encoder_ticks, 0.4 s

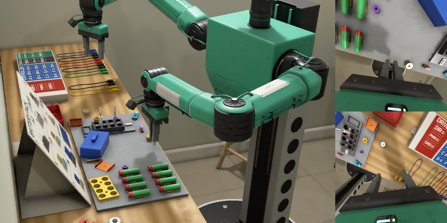R joints -5 108 14 116 109 -90 9, 438 -468 1061, 0 0 -100, 34 -94 0, 60. L joints 91 14 -94 109 -90 86 -95, 453 -41 913, 0 0 -100, -18 -98 0, 11. Torso joints 582. Camera 1294 1138 1767, -53 -71 -46, -81 59 3
1987,3272,2212,3368,3293,1026,2155,60,3087,2211,976,3294,1020,3027,968,11,582

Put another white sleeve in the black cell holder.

1987,3271,2211,3367,3292,1026,2154,60,3127,2145,1022,3209,1074,3066,922,0,582
